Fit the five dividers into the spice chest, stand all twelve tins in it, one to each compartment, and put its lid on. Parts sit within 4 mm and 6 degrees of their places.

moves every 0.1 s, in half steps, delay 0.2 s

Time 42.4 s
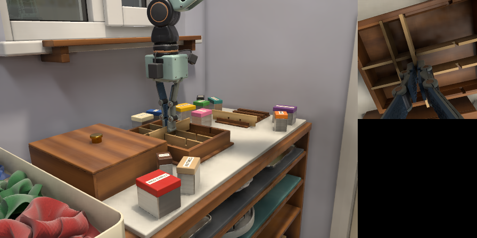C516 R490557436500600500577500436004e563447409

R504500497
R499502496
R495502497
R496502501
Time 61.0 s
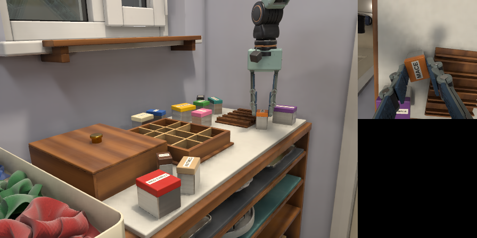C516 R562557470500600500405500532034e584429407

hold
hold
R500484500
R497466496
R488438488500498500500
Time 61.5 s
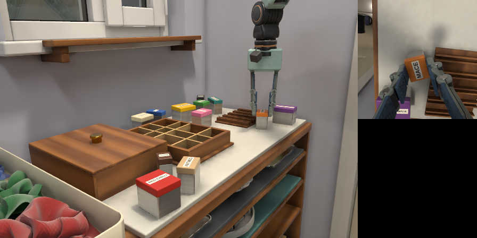C516 R562556470500600500405500532034e585429406

R474420476500494500500
R453422455500478500500
R434444437500462500500
R422466427500450498500
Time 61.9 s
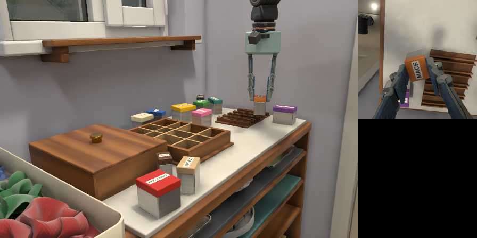C516 R556541465500600500403500524034e588423397

R422484425498444498500
R420494425498440500500
R423498429498440500500
R422500427498438500500
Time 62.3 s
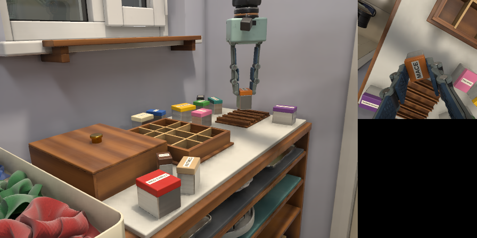C516 R539536449501600500401501483034e587420390

R422502427500438500500
R422502427500444502500
R422504427498448502500
R432506437498458500500
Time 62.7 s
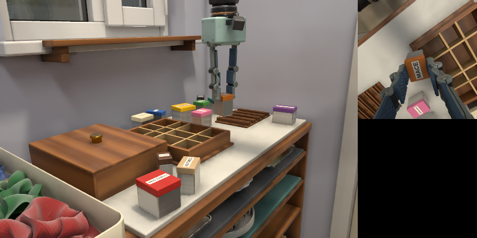C516 R521536433501600501419501442034e583421387

R446508449500472500500
R465510467500484502500
R481512483500492502500
R493508493
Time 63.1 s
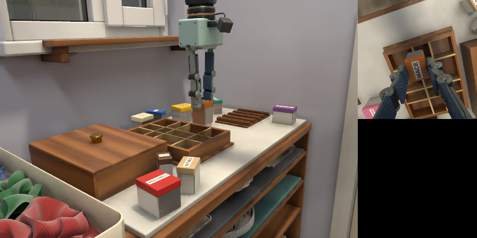C516 R509538421501600500435501424034e577424386

hold
hold
hold
R500514502
R500526502
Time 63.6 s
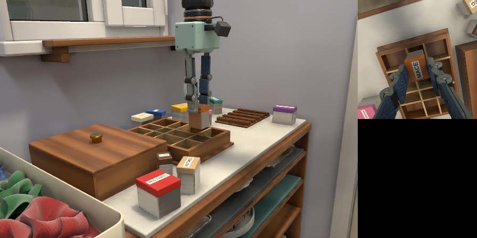C516 R509539420500600500436500423034e577424386

R500532500
R500526500
R502524500
R500524500
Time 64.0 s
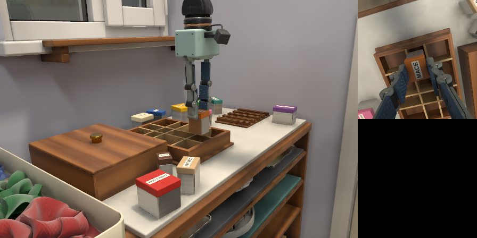C516 R509544421500600500436500423034e574426387

R500526500
R500528500
R500528500
R500526500
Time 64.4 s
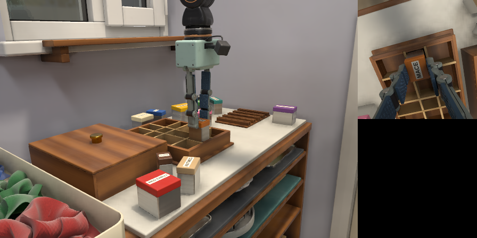C516 R509550421500600500436500423034e572428388

R500518500
R500508500
R500504500
hold
